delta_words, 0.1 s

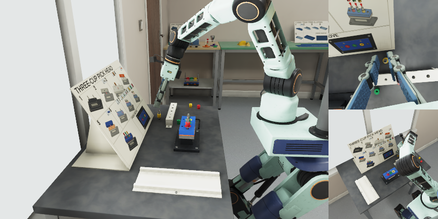R -36 377 1016, -34 94 -1, 1 1 100, 22. Camera 1314, -1 38 93, 100 2 0

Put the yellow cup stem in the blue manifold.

R right 1 down 12
